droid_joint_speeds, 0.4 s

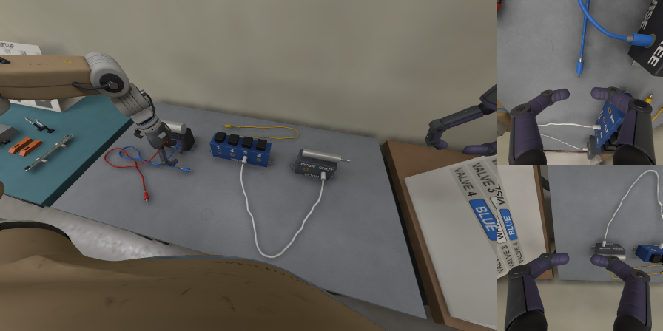R joints 147 30 -131 100 -76 44 58, 380 -297 330, 1 0 -100, 0 100 0, 30, tips 0 -24 130, 0 23 130. L joints 101 56 -116 94 -63 15 -43, 394 362 85, 1 -24 -97, 99 13 -2, 30, tips 0 24 130, 0 -23 130. Torso joints 567. Base. Head 14 54. Camera 88 19 566, 57 14 -81, 25 -97 0

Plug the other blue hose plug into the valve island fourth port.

[0.00, 0.00, 0.00, 0.01, 0.00, 0.00, 0.00, 0.76, 0.000, 0.000, 0.000, 0.000, 0.000, 0.000, -0.16, -0.06, -0.07, -0.20, 0.16, 0.07, -0.39, 0.76, 0.000, 0.000, 0.000, 0.000, 0.000, 0.000, 0.000, 0.000, 0.000, 0.000, 0.00, 0.00]
